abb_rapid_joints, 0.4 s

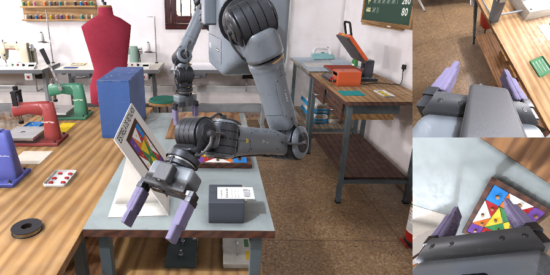R joints 24 105 -85 131 -32 -23 -12, 140 -453 977, 0 0 -100, -89 -46 0, 93. L joints -24 -5 41 134 -1 -64 16, 306 563 1096, 49 59 -64, 77 -64 0, 94. Torso joints 597. Base. Camera 293 1172 1489, -14 -93 -34, -99 15 0
T_ROB_R: MoveAbsJ [24.2,104.7,-84.9,131.5,-31.7,-22.6,-12.3], vmax, fine, tool0;
T_ROB_R: g_MoveTo 93.3;
T_ROB_L: MoveAbsJ [-23.8,-4.9,41.3,134.4,-0.6,-64.2,16.2], vmax, fine, tool0;
T_ROB_L: g_MoveTo 94.0;
Set_torso [596.8];
Set_base [0.0,0.0,0.0];

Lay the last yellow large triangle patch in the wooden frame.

T_ROB_R: MoveAbsJ [26.5,106.6,-79.5,128.0,-38.1,-15.5,-11.6], vmax, fine, tool0;
T_ROB_R: g_MoveTo 94.0;
Set_base [-0.2,-0.2,0.0];
